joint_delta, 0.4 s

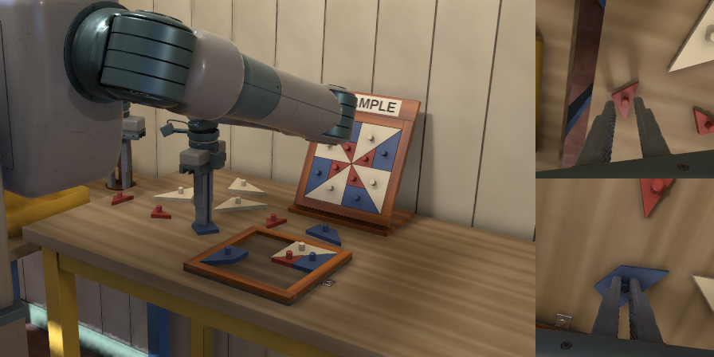R joints 72 5 -94 93 71 -85 -16, 517 90 846, 0 0 -100, 97 26 0, 12. L joints 56 62 -71 116 -109 87 77, 503 360 869, 0 0 -100, 42 -91 0, 27. Torso joints 765. Base. Camera -541 -922 1423, 75 59 -31, 63 -78 3

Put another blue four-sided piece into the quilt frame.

R532518511534532485490489 L500500500500500501501500 B500500500
